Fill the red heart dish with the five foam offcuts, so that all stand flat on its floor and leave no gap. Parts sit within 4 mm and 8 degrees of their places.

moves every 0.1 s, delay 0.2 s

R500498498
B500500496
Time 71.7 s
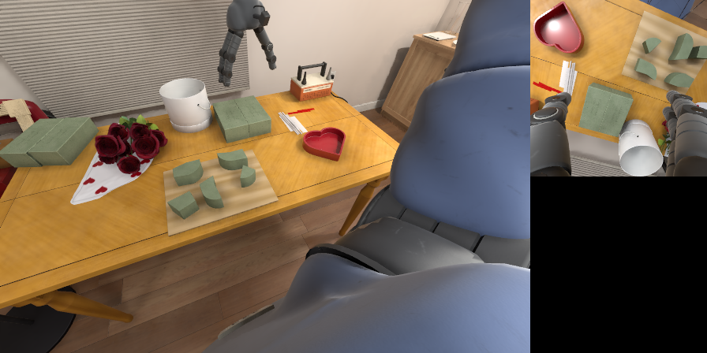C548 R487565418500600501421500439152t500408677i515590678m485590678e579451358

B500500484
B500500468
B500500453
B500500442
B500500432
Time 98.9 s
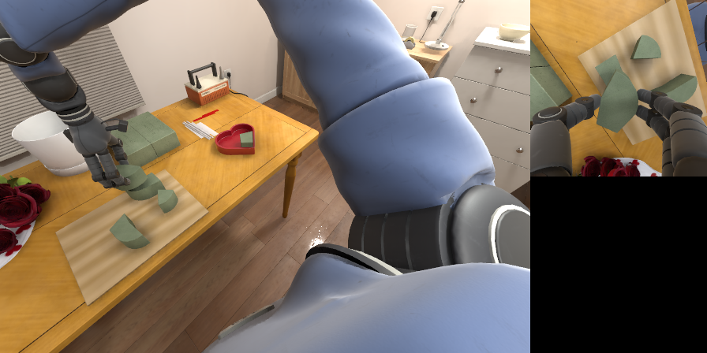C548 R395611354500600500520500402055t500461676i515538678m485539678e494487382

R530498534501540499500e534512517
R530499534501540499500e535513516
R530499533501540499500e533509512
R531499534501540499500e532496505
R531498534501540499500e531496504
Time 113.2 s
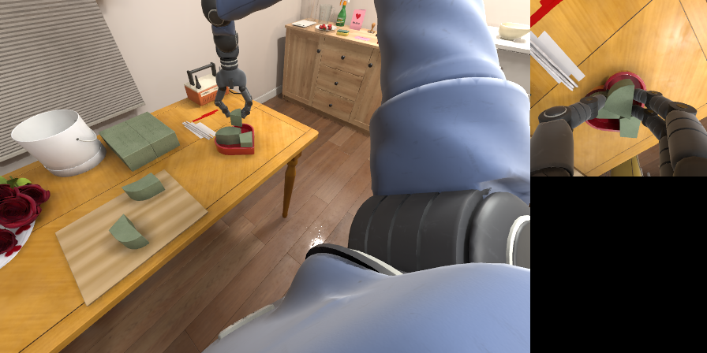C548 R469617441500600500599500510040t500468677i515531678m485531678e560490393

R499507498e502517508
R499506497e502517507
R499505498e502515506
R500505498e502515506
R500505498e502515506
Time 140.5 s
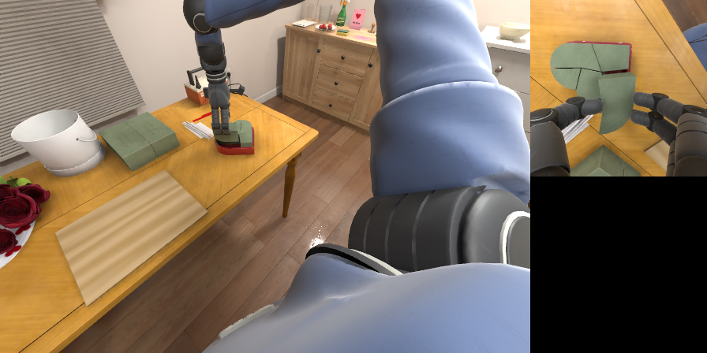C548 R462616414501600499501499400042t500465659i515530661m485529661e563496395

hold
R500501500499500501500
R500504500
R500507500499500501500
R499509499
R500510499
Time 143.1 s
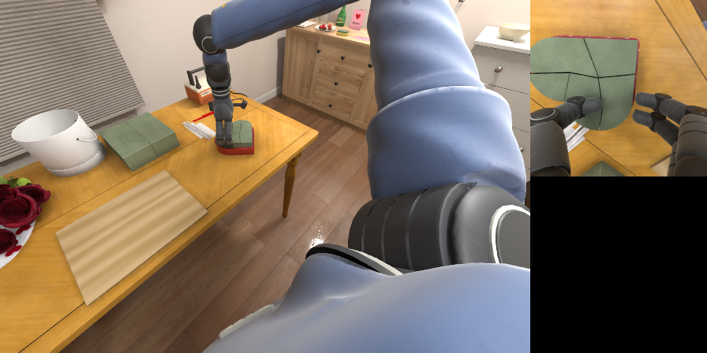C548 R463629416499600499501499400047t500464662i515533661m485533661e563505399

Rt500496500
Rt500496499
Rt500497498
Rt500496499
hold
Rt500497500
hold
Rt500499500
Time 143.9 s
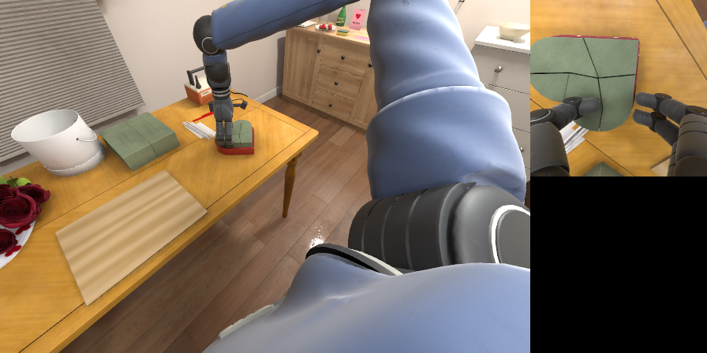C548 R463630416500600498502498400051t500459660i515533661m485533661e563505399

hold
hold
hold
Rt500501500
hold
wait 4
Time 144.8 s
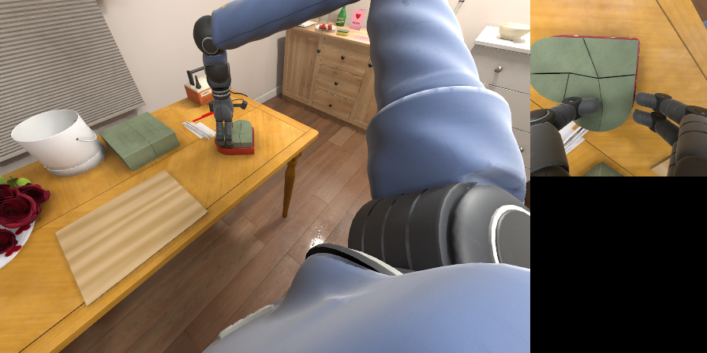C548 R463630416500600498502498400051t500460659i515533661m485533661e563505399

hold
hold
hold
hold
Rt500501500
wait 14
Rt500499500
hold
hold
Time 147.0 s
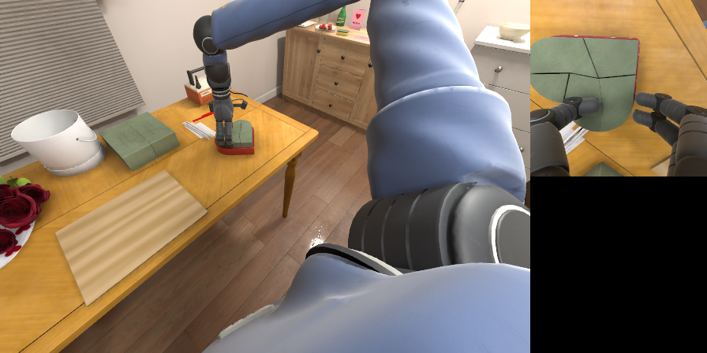C548 R463630416500600498501498400050t500461659i515533661m485533661e563505399

Rt500501502
Rt500500504i500503502m500503501
R500496498t500499505i500505505m500506505
R500495498m500505505
Rt500498503
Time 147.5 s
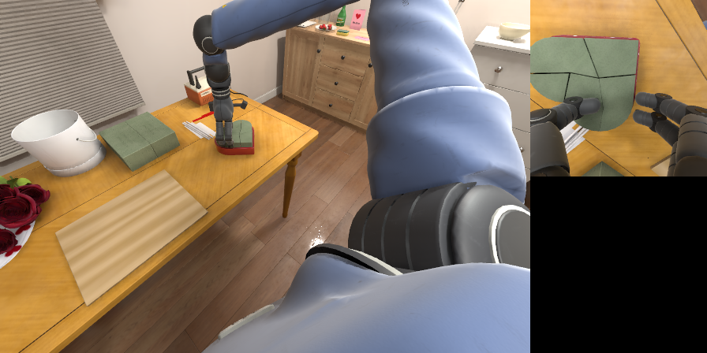C548 R463630416499600498501498400050t500461660i515534661m485533661e563505399

R500498499t500499501
Rt500496501
Rt500497500
R500499499t500498499
R500495499t500500499
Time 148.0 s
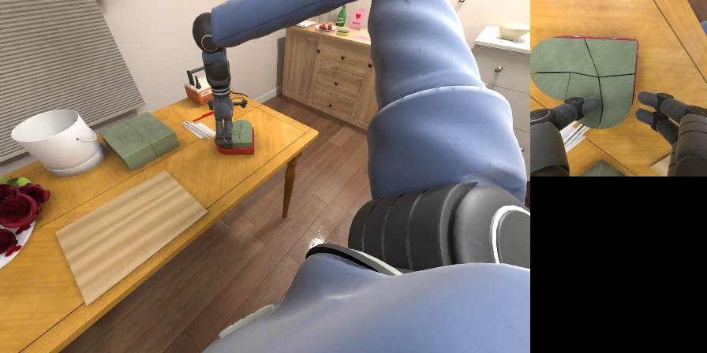C548 R463628416499600498502498400057t500459664i515539666m485539666e563505399

R500488499t500500501i500500501m500500501
R500477498t500502502
R501467497t500499505i500504506m500504506
R501458494t500495510i500502508m500502508e506481491
R502453490t500497505i500503505m500503505e506477489
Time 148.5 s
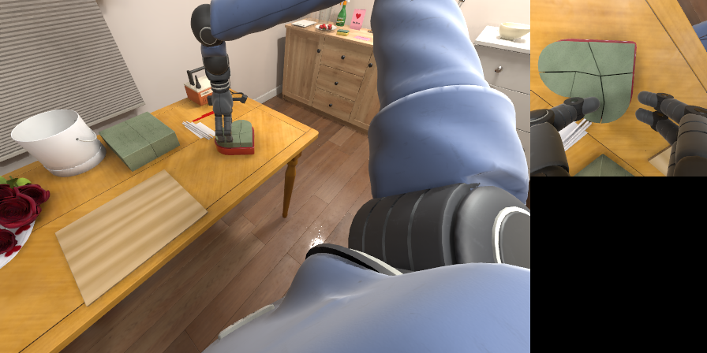C548 R463622415499600498501498400057t500459665i515539667m485539667e564503398

R502450487501499499500t500493507i500509507m500509507
R502450487t500500501i500503503m500503503
R501456489501500499500t500494503i500509503m500509503
R501463490t500499502i500499501m500499501e502477488
R501474492t500490502i500508501m500508501e500479489
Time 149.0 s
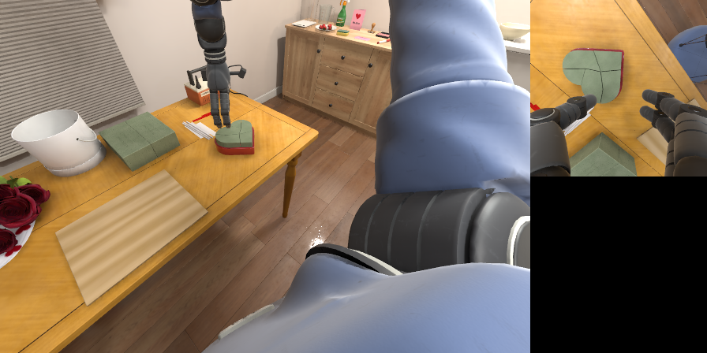C548 R464598411499600500502500400072t500453675i515548677m485548677e569491392

R501482495t500490501i500508501m500508501
R501492497m500508500
hold
hold
hold
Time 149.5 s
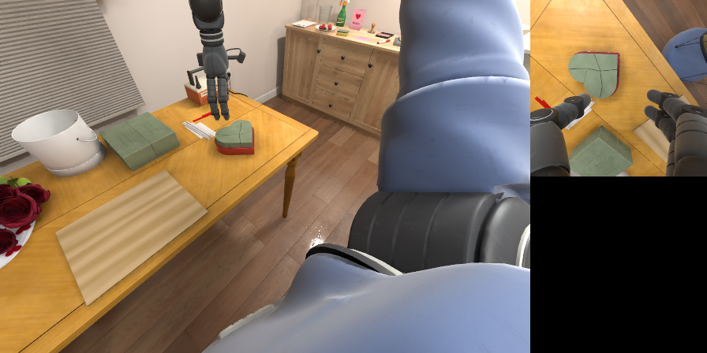C548 R465589408500600500502500400094t500441677i515557678m485557678e570483388

hold
hold
hold
hold
hold
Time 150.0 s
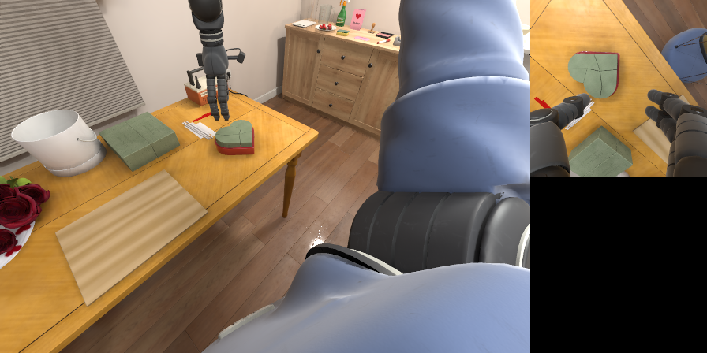C548 R465589408500600500502500400095t500440677i515558678m485558678e570483388

hold
hold
hold
hold
hold
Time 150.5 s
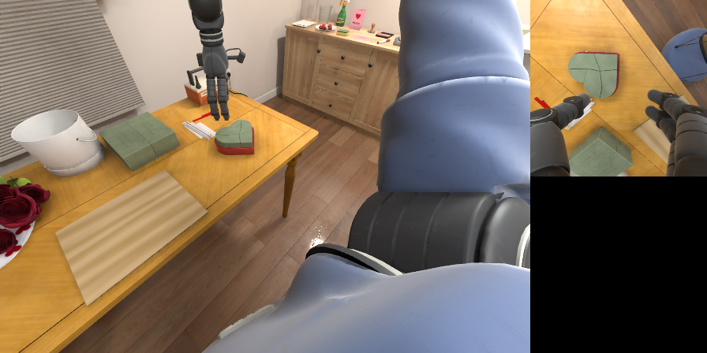C548 R465589408500600500502500400095t500440677i515558678m485558678e570483388

done
